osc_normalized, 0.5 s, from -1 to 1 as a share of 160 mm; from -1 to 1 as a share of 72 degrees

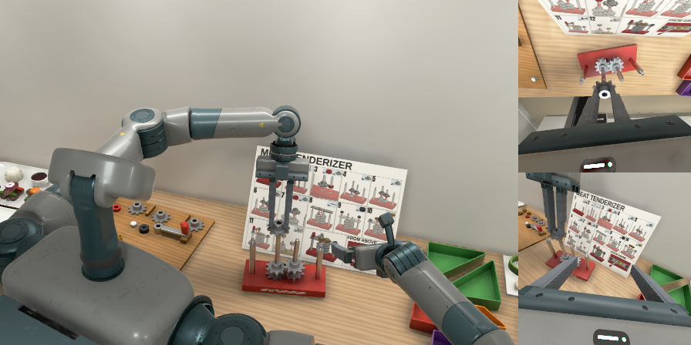R 608 -273 228, 65 53 -54, 63 -78 0, 128. L 608 -49 206, -31 -14 -94, 40 -92 0, 25. Base. Camera -460 -565 1169, 73 39 -57, 49 -87 2

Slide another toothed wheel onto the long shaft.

[0.000, 0.000, 0.000, 0.000, 0.000, 0.000, -1.00, -0.001, 0.000, -0.083, 0.000, 0.000, 0.000, 1.00, 0.000, 0.000, 0.000]
